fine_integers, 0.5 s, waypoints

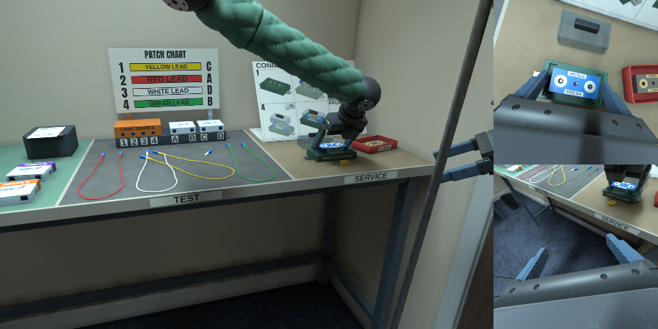R 498 -138 97, 49 71 -51, 84 -53 8, 110. L 826 -21 44, 57 10 -81, 18 -98 0, 100. Base. Camera -96 322 341, 93 -8 -36, -8 -100 1
49774,-13806,9669,-20906,-12083,-12505,11000,82553,-2098,4374,-29295,-2715,-9400,9957,0,0,0

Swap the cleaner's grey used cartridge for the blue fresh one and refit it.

49769,-13807,9670,-20915,-12095,-12501,11000,81956,-2243,8312,-29561,-3244,-8583,9957,1,-2,1
